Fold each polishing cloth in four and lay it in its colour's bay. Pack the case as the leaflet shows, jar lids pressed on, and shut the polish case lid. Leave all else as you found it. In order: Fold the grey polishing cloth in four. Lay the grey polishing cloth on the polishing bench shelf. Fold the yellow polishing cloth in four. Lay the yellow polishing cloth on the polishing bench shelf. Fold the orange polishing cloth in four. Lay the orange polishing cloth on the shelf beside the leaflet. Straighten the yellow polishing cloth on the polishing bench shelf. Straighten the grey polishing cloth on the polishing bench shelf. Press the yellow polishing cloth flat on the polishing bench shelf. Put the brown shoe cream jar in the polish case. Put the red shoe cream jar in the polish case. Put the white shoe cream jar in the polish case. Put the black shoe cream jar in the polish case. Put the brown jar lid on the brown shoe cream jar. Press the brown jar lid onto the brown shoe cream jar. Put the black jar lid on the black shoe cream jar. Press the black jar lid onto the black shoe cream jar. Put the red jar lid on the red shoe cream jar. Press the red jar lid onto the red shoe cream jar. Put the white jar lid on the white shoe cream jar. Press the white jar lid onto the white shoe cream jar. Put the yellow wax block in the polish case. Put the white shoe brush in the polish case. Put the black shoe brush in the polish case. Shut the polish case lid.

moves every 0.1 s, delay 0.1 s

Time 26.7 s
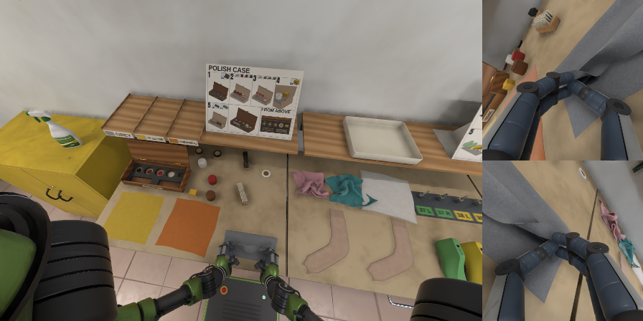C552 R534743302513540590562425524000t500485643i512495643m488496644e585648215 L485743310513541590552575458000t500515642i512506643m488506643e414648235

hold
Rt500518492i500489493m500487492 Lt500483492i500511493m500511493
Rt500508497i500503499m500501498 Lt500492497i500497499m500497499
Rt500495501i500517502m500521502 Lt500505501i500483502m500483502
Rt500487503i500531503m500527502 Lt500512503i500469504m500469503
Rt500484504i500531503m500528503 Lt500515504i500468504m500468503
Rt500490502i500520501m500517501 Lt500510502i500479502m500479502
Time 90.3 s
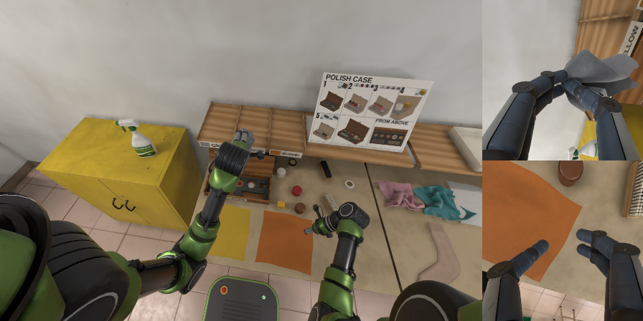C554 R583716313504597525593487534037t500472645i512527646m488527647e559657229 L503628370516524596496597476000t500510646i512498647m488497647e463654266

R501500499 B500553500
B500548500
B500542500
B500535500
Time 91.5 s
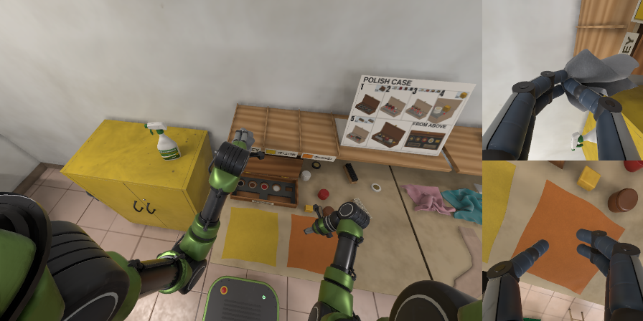C553 R584716320503597526593487536037t500472645i512527646m488527647e557656236 L503627375514524596496597476000t500510646i512498647m488497647e460653271

hold
hold
hold
hold
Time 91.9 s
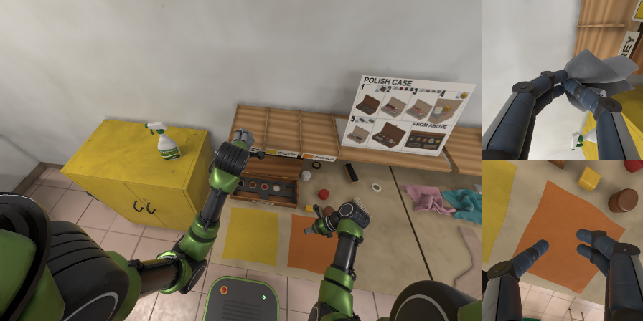C553 R584716320504597526593487536037t500472645i512527646m488527647e558656236 L503627375514524596497597476000t500510646i512498647m488497647e461653271

hold
hold
hold
hold
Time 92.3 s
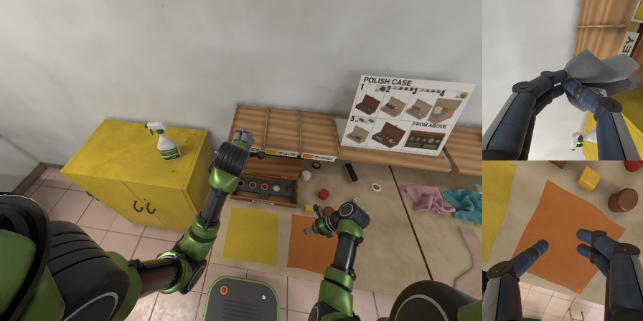C553 R584716320503597526593487536037t500472645i512527646m488527647e557656236 L503627375514524596496597476000t500510646i512498647m488497647e460653271

hold
hold
hold
hold
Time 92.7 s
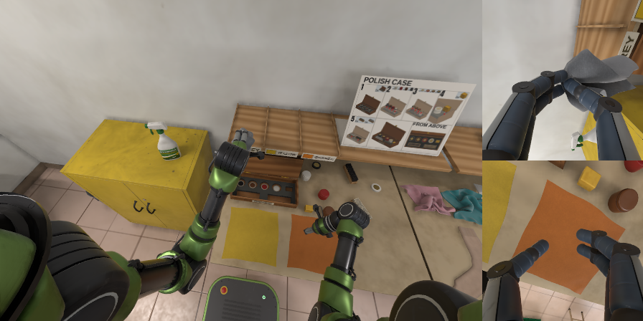C553 R584716320504597526593487536037t500472645i512527646m488527647e557656236 L503627375514524596496597476000t500510646i512498647m488497647e461653271

hold
hold
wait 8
L500499508
L501499517499500500500
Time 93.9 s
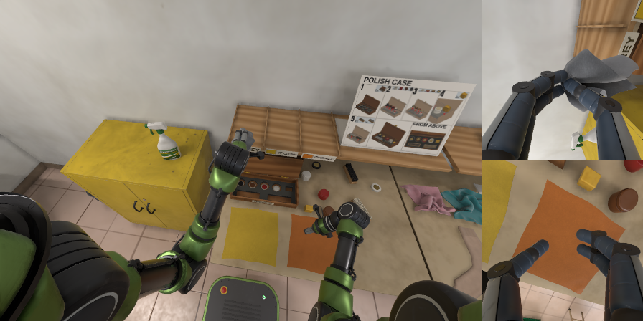C553 R584716320504597526593487536037t500472645i512527646m488527647e557656236 L503627375514524596496597476000t500510646i512498647m488497647e461653271

L503499530498500500500
L504499539497500500500
L505499544497500500500
L506498546497500500500
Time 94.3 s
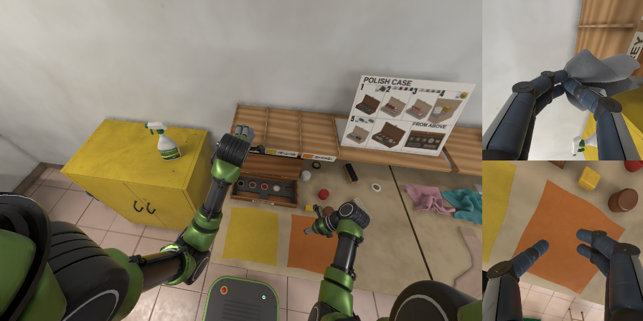C553 R584716320504597526593487536037t500472645i512527646m488527647e557656236 L504627384514526596496597475000t500510646i512498647m488497647e463652278

L507496546497500500500
L508495546497501501500
L507495547497501501500
L507495547497501500500
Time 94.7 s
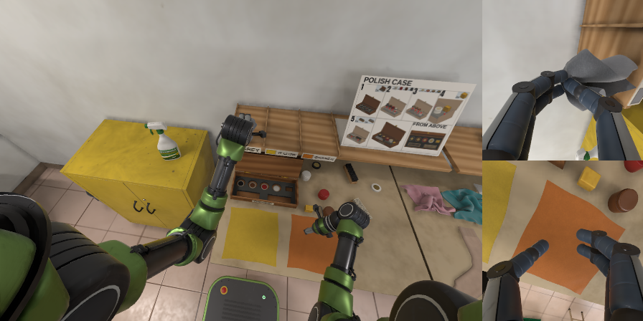C553 R584716320504597526593487536037t500472645i512527646m488527647e557656236 L506627399514529595496596471000t500510646i512498647m488497647e468646290

L506496547497500500500
L506497547497500500500
L506498547497500500500
L505499547
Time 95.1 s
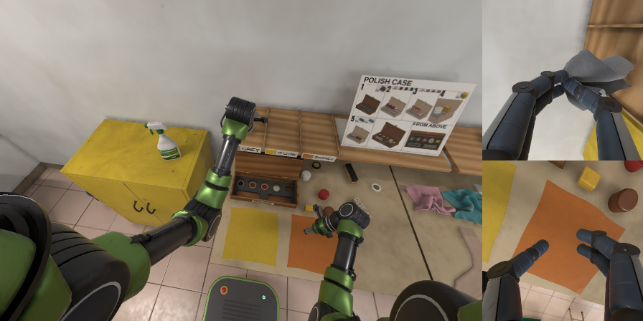C553 R584716320504597526593487536037t500472645i512527646m488527647e557656236 L509626415514532594495595468000t500510646i512498647m488497647e471639302

L505500547498500500500
L505501547
L505501547498500500500
L504501547
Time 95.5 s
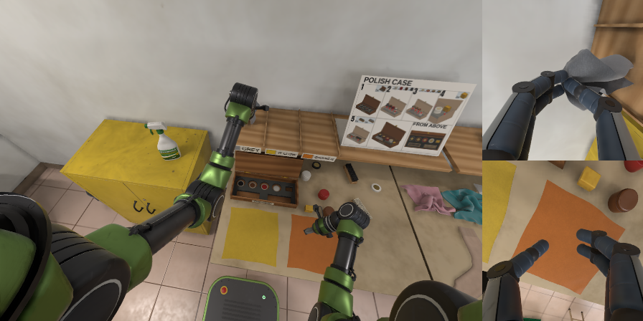C553 R584716320504597526593487536037t500472645i512527646m488527647e557656235 L511626430514535593495594465000t500510646i512498647m488497647e474629313

L505501546
L506501544499500500500
L505502537
L504502528499500500500
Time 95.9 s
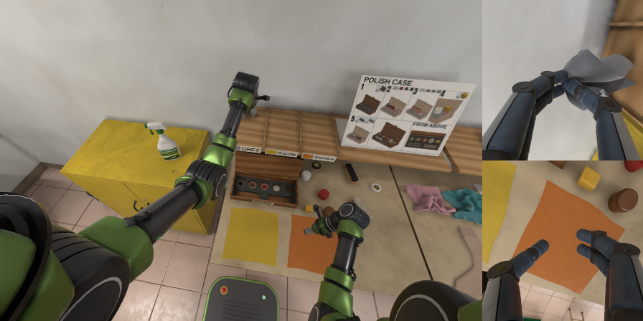C554 R584716319504597526593487536037t500472645i512527646m488527647e557656235 L513627446514536592495593464000t500510646i512498647m488497647e476617324

L502505514498500500500
L500508502498500501500
L498514493497501501500
L497518489496501501500
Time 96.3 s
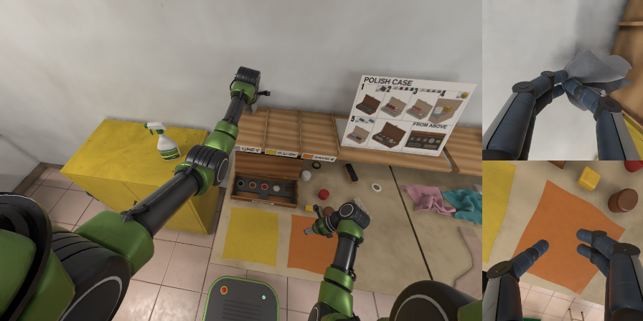C554 R584716319504597526593487536037t500472645i512527646m488527647e557656235 L514629453513538591495592462000t500510646i512498647m488497647e477609329

L497521486496500500500
L498521485495500500500
L498522484495500501500
L498521484494500501500
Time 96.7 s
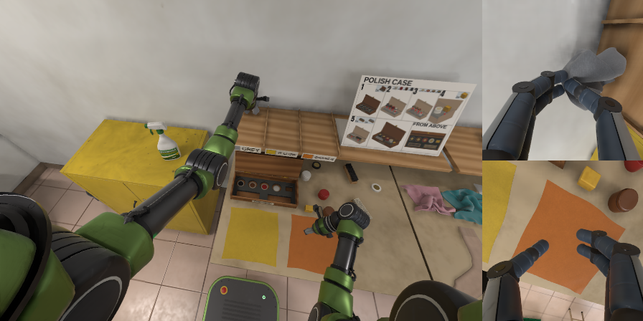C553 R584716319504597526593487536037t500472645i512527646m488527647e557656235 L513635449513542590494591458000t500510646i512498647m488497647e477612327

L497519483494500501500
L497518482493500501500
L497518481493500501500
L496516482493500501500
